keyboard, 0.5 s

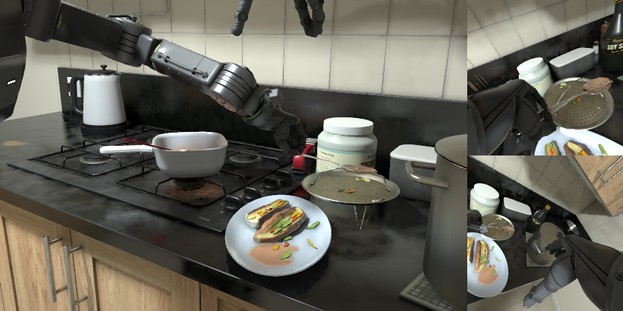R 54 1 602, 0 100 0, 99 0 17, 81, tips 13 -10 103, 18 89 104, 3 89 105, -11 90 102, -24 88 86. L 133 249 862, 39 91 -14, -58 13 -80, 3, tips 16 -26 90, 15 -48 93, 5 -37 57, -7 -25 65, -18 -33 46. Camera 1285, 0 28 96, 100 0 0

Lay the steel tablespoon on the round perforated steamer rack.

L> a1 f40 s6 q7 l1 x3
